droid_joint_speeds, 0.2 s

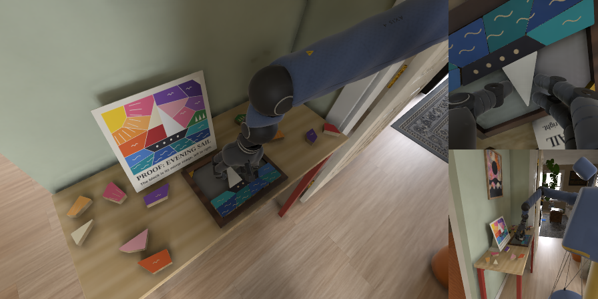R joints 101 17 -111 118 -66 -12 105, 650 59 32, 21 9 -97, 10 99 11, 30, tips 0 -27 176, 15 26 178, -15 25 178. Torso joints 677. Base. Camera 308 216 629, 57 -21 -80, -26 -96 7

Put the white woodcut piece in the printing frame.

[0.00, 0.00, 0.00, 0.00, 0.00, 0.00, 0.00, 0.77, 0.000, -0.009, 0.003, 0.000, 0.000, 0.000, 0.000, 0.000, 0.000, 0.000, 0.000, 0.000, 0.00]
